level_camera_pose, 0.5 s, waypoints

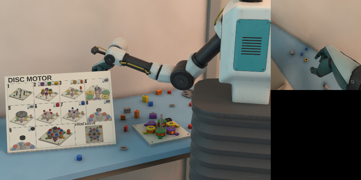R -183 627 1753, -22 97 -14, -52 1 85, 20, tips 15 22 124, 15 71 125, 6 44 74, -10 40 66, -22 39 60. Base. Camera 781, 0 35 94, 100 1 0
R454657688478597486448501585020t500500500i500500500m500500500r500500500l500500500 B500500500

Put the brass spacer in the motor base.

R440655695474595483445500584021t500499500m499500500r500501499l500501499
